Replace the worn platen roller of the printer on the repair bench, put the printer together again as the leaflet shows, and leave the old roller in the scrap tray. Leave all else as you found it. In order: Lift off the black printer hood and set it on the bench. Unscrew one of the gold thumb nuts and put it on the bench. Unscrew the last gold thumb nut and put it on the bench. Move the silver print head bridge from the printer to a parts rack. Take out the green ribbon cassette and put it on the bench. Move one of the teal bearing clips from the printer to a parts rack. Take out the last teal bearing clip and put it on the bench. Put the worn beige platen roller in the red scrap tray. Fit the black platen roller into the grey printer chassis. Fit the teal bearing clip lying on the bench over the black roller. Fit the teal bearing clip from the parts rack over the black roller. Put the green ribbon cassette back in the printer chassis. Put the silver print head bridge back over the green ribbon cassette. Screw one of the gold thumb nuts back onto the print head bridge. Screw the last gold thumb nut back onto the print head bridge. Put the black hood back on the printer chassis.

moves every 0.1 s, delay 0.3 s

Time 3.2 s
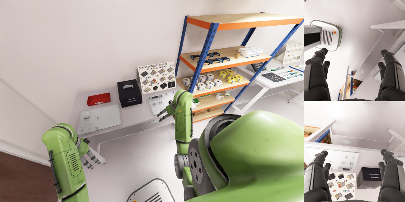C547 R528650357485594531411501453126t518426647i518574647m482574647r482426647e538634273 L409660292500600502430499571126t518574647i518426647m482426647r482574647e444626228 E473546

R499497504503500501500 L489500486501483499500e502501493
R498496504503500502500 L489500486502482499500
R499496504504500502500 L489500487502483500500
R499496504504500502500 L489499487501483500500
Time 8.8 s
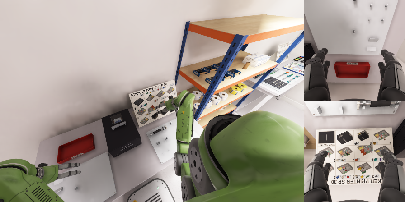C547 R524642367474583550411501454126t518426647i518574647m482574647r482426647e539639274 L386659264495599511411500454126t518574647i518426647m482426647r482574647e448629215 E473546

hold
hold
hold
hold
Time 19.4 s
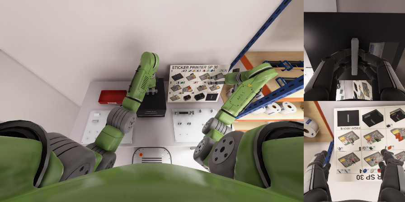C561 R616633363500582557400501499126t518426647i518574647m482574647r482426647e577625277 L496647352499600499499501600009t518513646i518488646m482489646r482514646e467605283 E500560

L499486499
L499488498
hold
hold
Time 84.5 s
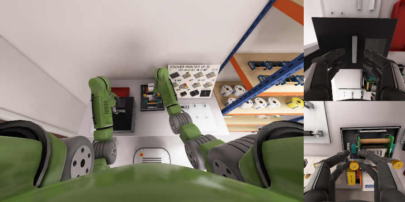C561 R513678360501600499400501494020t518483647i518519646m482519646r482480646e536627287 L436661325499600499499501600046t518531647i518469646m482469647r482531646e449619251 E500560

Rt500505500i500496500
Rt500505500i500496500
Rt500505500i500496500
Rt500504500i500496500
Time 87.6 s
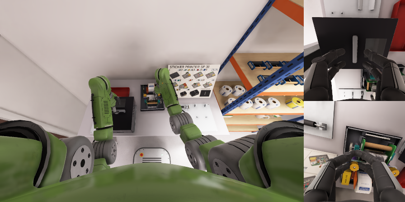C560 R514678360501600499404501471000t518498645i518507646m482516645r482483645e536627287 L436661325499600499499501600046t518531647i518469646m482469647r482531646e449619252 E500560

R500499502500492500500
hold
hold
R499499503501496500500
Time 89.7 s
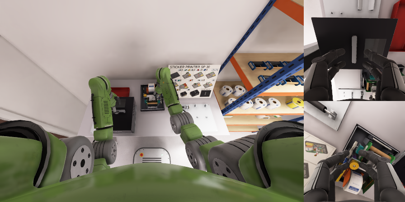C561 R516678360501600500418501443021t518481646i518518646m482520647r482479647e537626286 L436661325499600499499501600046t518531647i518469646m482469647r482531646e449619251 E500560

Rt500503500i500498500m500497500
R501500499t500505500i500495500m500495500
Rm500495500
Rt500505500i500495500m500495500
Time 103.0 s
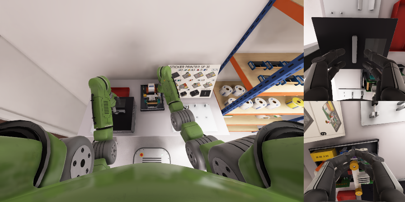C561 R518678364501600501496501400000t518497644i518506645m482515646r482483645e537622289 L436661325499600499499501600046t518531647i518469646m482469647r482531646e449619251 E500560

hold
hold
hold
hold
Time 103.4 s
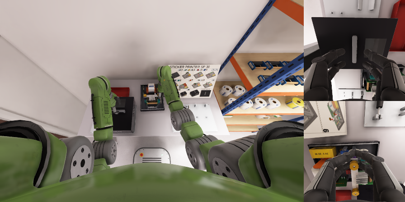C561 R518678364501600501504501400000t518497644i518506645m482515645r482482645e537622289 L436661325499600499499501600046t518531647i518469646m482469647r482531646e449619251 E500560

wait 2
R500499499500495501500
R500499500500490501500
R500499500500488500500
R500499500500488500500
R500499500500489500500
R500499500500489500500
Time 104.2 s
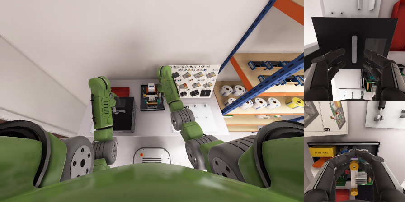C561 R518678364501600501511501401000t518497644i518506645m482515645r482482645e537622290 L436661325499600499499501600046t518531647i518469646m482469647r482531646e449619251 E500560

R500499500500488500500
R499499500500488500500
R499499500500488500500
R499499500500488500500
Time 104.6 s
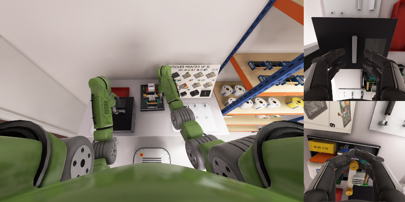C561 R518678365501600501526501403000t518497644i518506645m482515645r482482645e537621290 L436661325499600499499501600046t518531647i518469646m482469647r482531646e449619251 E500560

R499499500501488500500
R499499499501489500500
R499499500500489500500
R499499500500489500500
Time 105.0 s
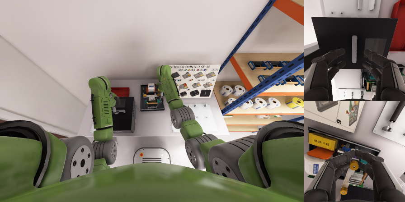C561 R517678366501600501542500409000t518497644i518506645m482515645r482482645e537620291 L436661325499600499499501600046t518531647i518469646m482469647r482531646e449619251 E500560

R499499499500492500500
hold
hold
hold
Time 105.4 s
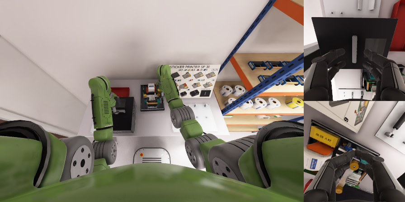C561 R517678366501600501555501416000t518497644i518506645m482515645r482482645e537619292 L436661325499600499499501600046t518531647i518469646m482469647r482531646e449619251 E500560

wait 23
R499499499500494500500t500530478i500457463m500453466r500547467
R499499500500488500500t500528480i500459466m500456469r500545470
R498499501500484500500t500527482i500460469m500457472r500543473
R498499500500484501500t500526482i500462470m500459473r500542474
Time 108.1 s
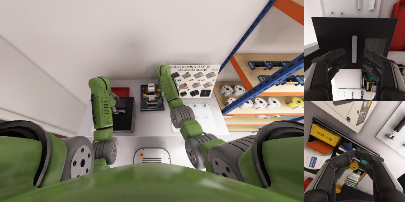C561 R517678366501600501557501418000t518497644i518506645m482515645r482482645e536619291 L436661325499600499499501600046t518531647i518469646m482469647r482531646e449619251 E500560

R498499500500484501500t500525483i500463472m500459474r500540475
R498499500500484500500t500525484i500463473m500460475r500540476
R498499500500484500500t500524484i500464473r500539476
R498499500500484500500i500464474m500461476r500539477
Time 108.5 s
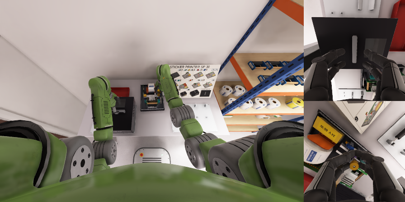C561 R516678367500600501572501431000t518497644i518506645m482516646r482482646e536618293 L436661325499600499499501600046t518531647i518469646m482469647r482531646e449619251 E500560

R498499500500484500500
R498499499500484500500
R498499499500484500500t500524485r500538478
R498499499500484500500m500462477
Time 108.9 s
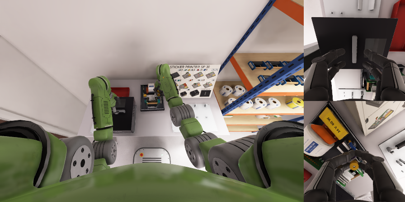C561 R516678368500600501586501448000t518496645i518506645m482516646r482482646e536617293 L436661325499600499499501600046t518531647i518469646m482469647r482531646e449619251 E500560

R498499499500484500500i500465475
R498499498500485500500
R499499498500491500500
hold
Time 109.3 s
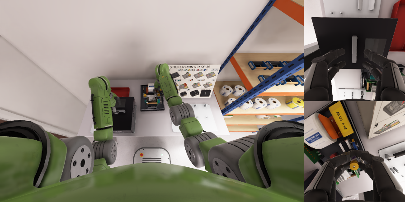C561 R515678368500600501595501469000t518496645i518506645m482516646r482482646e535616294 L436661325499600499499501600046t518531647i518469646m482469647r482531646e449619251 E500560

hold
hold
hold
hold
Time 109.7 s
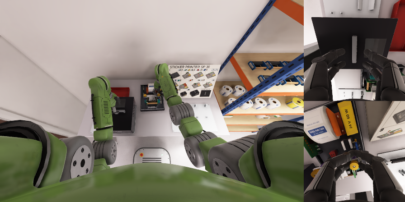C561 R514678368500600501598501482000t518496645i518506645m482516646r482482646e535616294 L436661325499600499499501600046t518531647i518469646m482469647r482531646e449619251 E500560

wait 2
R500499498500494500500
R499500498500487500500
R498500498500484500500
R498499498500484500500
R499499498500484500500
R499500498500484501500
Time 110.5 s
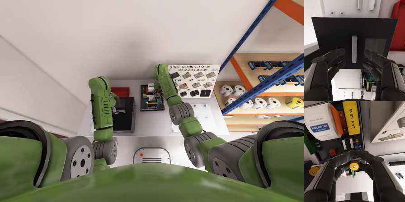C561 R514678369500600501600501494000t518496645i518506645m482516646r482482646e535615294 L436661325499600499499501600046t518531647i518469646m482469647r482531646e449619251 E500560

R499500498500485500500
R499500498500485500500
R499500498500484500500
R499500498500484500500
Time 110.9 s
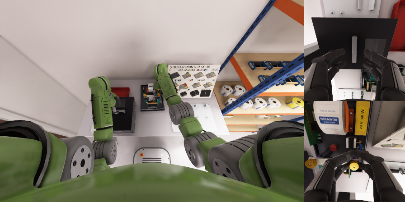C561 R513678369499600501599501516000t518496645i518506645m482516646r482482646e535615294 L436661325499600499499501600046t518531647i518469646m482469647r482531646e449619251 E500560

R499500498500484500500
R499500497500484500500
R499500497500484500500
R499500497500484500500
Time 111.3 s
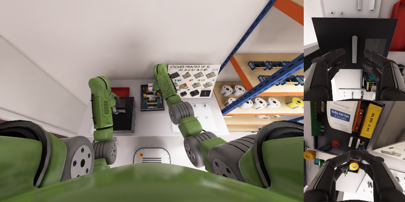C561 R512678369499600500593501538000t518496645i518506645m482516646r482482646e534614295 L436661325499600499499501600046t518531647i518469646m482469647r482531646e449619251 E500560

R499500497500485500500
R499500497500485500500
R499500496500484500500
R499500496500485501500
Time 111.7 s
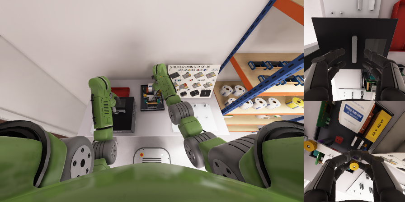C561 R511678368499600500582501558000t518496645i518506645m482516646r482482646e534613294 L436661325499600499499501600046t518531647i518469646m482469647r482531646e449619251 E500560

R500500497500491501500
hold
hold
R501500498500500500500
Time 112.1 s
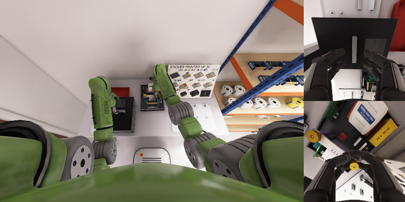C561 R510678367499600500568501573000t518496645i518506645m482516646r482482646e533613294 L436661325499600499499501600046t518531647i518469646m482469647r482531646e449619251 E500560

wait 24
R501499498
hold
R502498498
R502497498
R502496498
hold
R501499498
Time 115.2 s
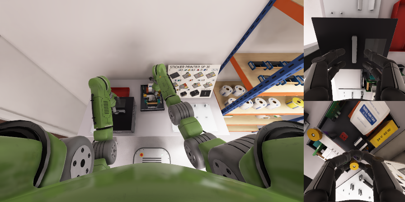C561 R510678367499600500567501575000t518496645i518506645m482516646r482482646e533613293 L436661325499600499499501600046t518531647i518469646m482469647r482531646e449619251 E500560

hold
hold
hold
hold
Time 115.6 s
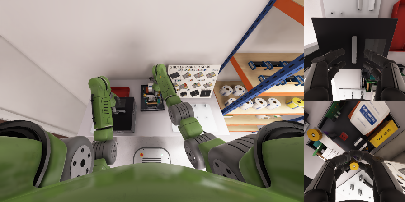C561 R510678367499600500567501575000t518496645i518506645m482516646r482483646e534613293 L436661324499600499499501600046t518531647i518469646m482469647r482531646e449619250 E500560

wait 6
R501499498500500500500
hold
hold
hold
Rt500523485
Rt500516490i500474483m500469484r500530485
R502498498500501500500t500498498i500496495m500488495r500513495
Rt500484501i500514501m500504500r500498500
Rt500483502i500517502m500506500r500495501
Rm500506500r500495501
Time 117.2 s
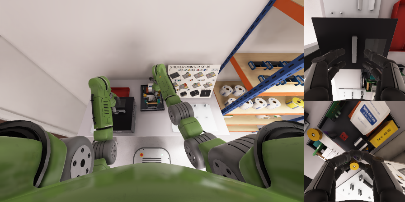C561 R510678367499600500566501575000t518496645i518505645m482516646r482482646e533613293 L436661325499600499499501600046t518531647i518469646m482469647r482531646e449619251 E500560

Rr500496501
Rm500501500r500499500
hold
R500499499
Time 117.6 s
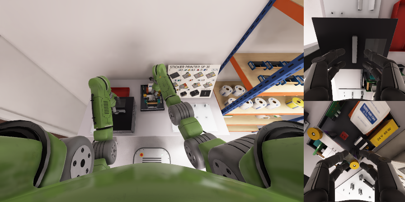C561 R510678367499600500567501574026t518478646i518520646m482522646r482478647e533613294 L436661325499600499499501600046t518531647i518469646m482469647r482531646e449619251 E500560

R500499498500501500500
R501499499501508500500
R502499500501515500500
R503499501500519500500
R504499501500520500500
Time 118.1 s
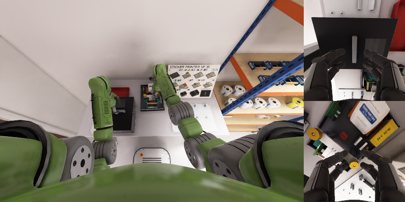C561 R510678367499600500567501574028t518478647i518522646m482523646r482478647e533613293 L436661325499600499499501600046t518531647i518469646m482469647r482531646e449619251 E500560

R504499501500520500500
R503499500500520500500
R503498501500520500500
R503499500500520500500
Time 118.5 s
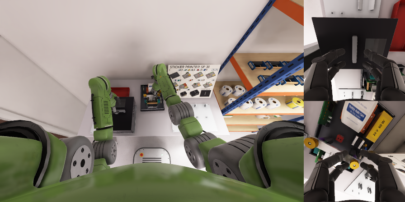C561 R511678368499600500583501556028t518478647i518522646m482523646r482478647e534613294 L436661325499600499499501600046t518531647i518469646m482469647r482531646e449619251 E500560

R503499499500520500500
R504500499500520500500
R504500499500520500500
R504500499500520500500
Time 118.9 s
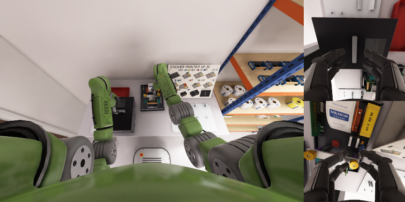C561 R512678368499600500596501530028t518478647i518522646m482523646r482478647e534614294 L436661325499600499499501600046t518531647i518469646m482469647r482531646e449619251 E500560

R504499499500520500500
R504499499501520500500
R504499499501520500500
R504500498500520500500
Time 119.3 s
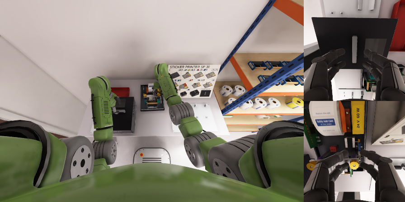C561 R514678368499600500600501501028t518478647i518522646m482523646r482478647e535615294 L436661325499600499499501600046t518531647i518469646m482469647r482531646e449619251 E500560

R503499498500520500500
R503499497500519500500
R503499497500519500500
R503499497500520500500
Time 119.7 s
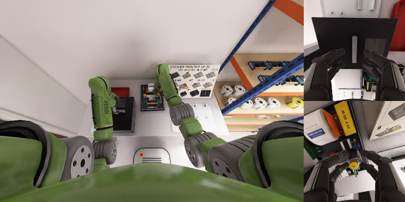C561 R515678368500600501596501473028t518478647i518522646m482523646r482478647e535616294 L436661325499600499499501600046t518531647i518469646m482469647r482531646e449619251 E500560

R503499497500520500500
R503499497500520500500
R503499497500520500500
R502500496500520500500
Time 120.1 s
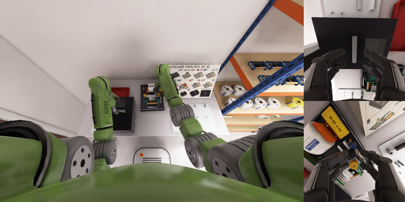C561 R516678368500600501585501447028t518478647i518522646m482523646r482478647e536618293 L436661325499600499499501600046t518531647i518469646m482469647r482531646e449619251 E500560

R502500496500520500500
R502500496500520500500
R502500496500520500500
R502499497500520500500
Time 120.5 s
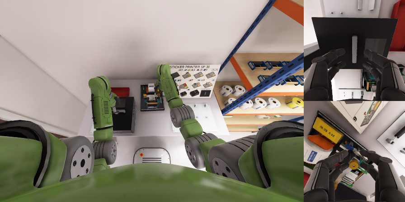C561 R517678367500600501566501425028t518478647i518522646m482523646r482478647e536619292 L436661325499600499499501600046t518531647i518469646m482469647r482531646e449619251 E500560

R502499496500520500500
R502499496500520500500
R501500495500520500500
R501499496500519500500
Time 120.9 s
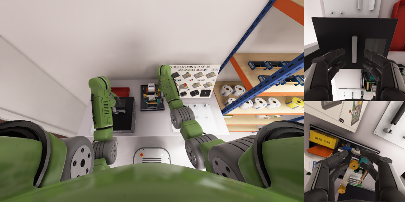C561 R517678366501600501542501409028t518478647i518522646m482523646r482478647e537620291 L436661325499600499499501600046t518531647i518469646m482469647r482531646e449619251 E500560

R500499496500519500500
R500500496500520500500
R500500496500520500500
R500499496500520500500
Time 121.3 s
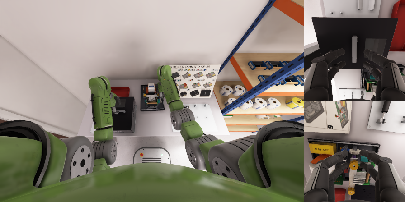C561 R518678365501600501514501401028t518478647i518522646m482523646r482478647e537622290 L436661325499600499499501600046t518531647i518469646m482469647r482531646e449619251 E500560

R500499495500520500500
R500499495500520500500
R500500496500520500500
R499499496500520500500
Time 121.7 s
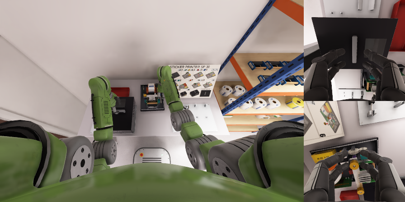C561 R518678364501600501486501401028t518478647i518522646m482523646r482478647e537623289 L436661325499600499499501600046t518531647i518469646m482469647r482531646e449619251 E500560

R499499496500520500500
R499500497500520500500
R499500497500519500500
R499499497500519500500
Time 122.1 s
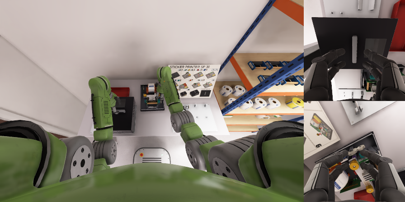C561 R517678362501600500458501409028t518478647i518522646m482523646r482478647e537624288 L436661325499600499499501600046t518531647i518469646m482469647r482531646e449619251 E500560

R498498497500520500500
R498498497500520500500
R498499497500520500500
R498500497500520501500
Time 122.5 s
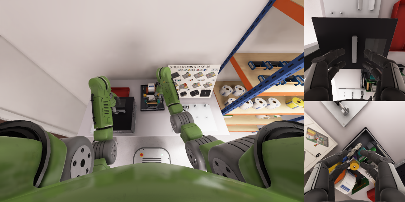C561 R517678361502600500434501425028t518478647i518522646m482523646r482478647e537626287 L436661325499600499499501600046t518531647i518469646m482469647r482531646e449619251 E500560

R498500498500520501500
R498499498500520500500
R497500497500520500500
R497499497500520500500
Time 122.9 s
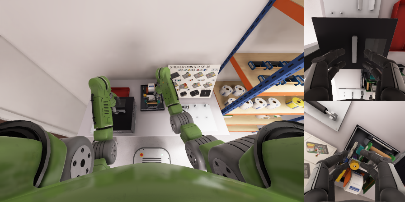C561 R516678361501600500415501447028t518478647i518522646m482523646r482478647e537626287 L436661325499600499499501600046t518531647i518469646m482469647r482531646e449619251 E500560

R497499498500520500500
R497499499500519500500
R499499499500512500500
R500498499500505500500
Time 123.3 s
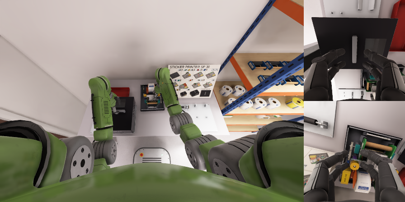C561 R514678360501600499404501473028t518478647i518522646m482523646r482478647e536627286 L436661325499600499499501600046t518531647i518469646m482469647r482531646e449619251 E500560

hold
hold
R500500499t500502500i500498500m500499500r500502500
R500501499t500505500i500495500m500496500r500505500
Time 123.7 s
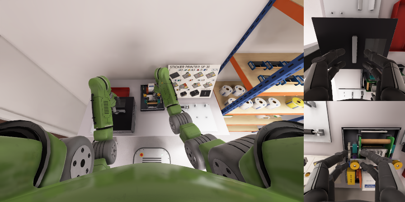C561 R514678360501600499400501491028t518478647i518522646m482523646r482478647e536627287 L436661325499600499499501600046t518531647i518469646m482469647r482531646e449619251 E500560

R500501499t500505500
R500501499t500505500i500495500m500496500r500505500
Rt500505500i500495500m500496500r500500499
Rt500505500i500495500m500501500r500500499
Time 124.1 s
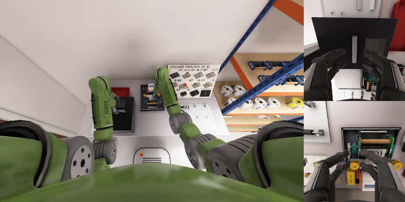C561 R514678360501600499400501491022t518481647i518519646m482521646r482480647e536627287 L436661325499600499499501600046t518531647i518469646m482469647r482531646e449619251 E500560

Rt500505500i500495500m500501500
Rt500505500i500495500r500500501
Rt500505500i500495500r500499500
Rt500505500i500495500
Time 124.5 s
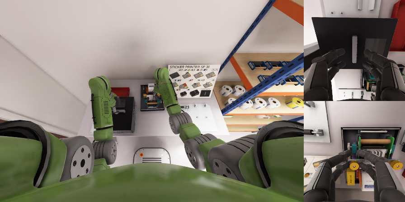C561 R513678360501600499400501491010t518487647i518514646m482519646r482480646e536627287 L436661325499600499499501600046t518531647i518469646m482469647r482531646e449619251 E500560

Rt500505500i500495500
Rt500501499i500499499m500499500r500502499
Rt500504497i500493496m500493498r500508498
R501500499500499500500t500509495i500485493m500485495r500516495
